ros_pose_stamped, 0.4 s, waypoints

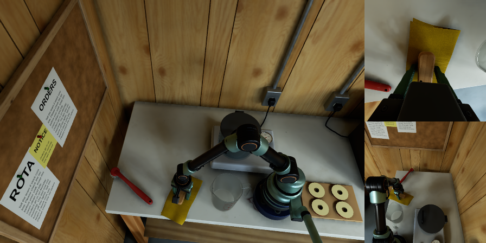R 401 24 15, 2 0 -100, -95 30 -2, 50. Camera 365 428 1112, 5 -59 -81, -99 -10 1
pose: {position: {x: 0.4011, y: 0.0241, z: 0.0146}, orientation: {x: -0.590, y: 0.807, z: -0.005, w: 0.008}}
gripper: {position: 0.0501}

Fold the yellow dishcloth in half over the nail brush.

pose: {position: {x: 0.4004, y: -0.0099, z: 0.0116}, orientation: {x: -0.590, y: 0.807, z: -0.005, w: 0.008}}
